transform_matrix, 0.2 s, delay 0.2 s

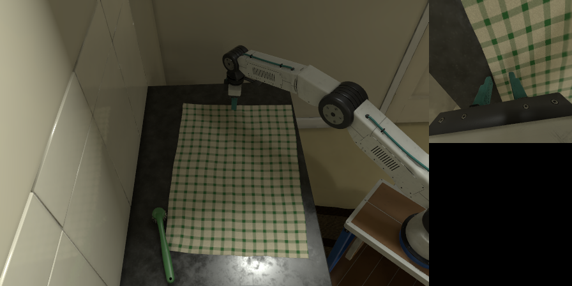R 221 -866 35, 1 -2 -100, 79 62 0, 36. Camera 1033 -153 1096, -44 -46 -77, -69 72 -3
matrix: -0.615 0.788 0.012 0.221 0.788 0.615 -0.022 -0.866 -0.025 -0.004 -1.000 0.035; gripper: 0.036

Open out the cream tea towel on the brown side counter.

matrix: -0.656 0.755 -0.002 0.217 0.755 0.656 0.004 -0.863 0.004 0.001 -1.000 0.026
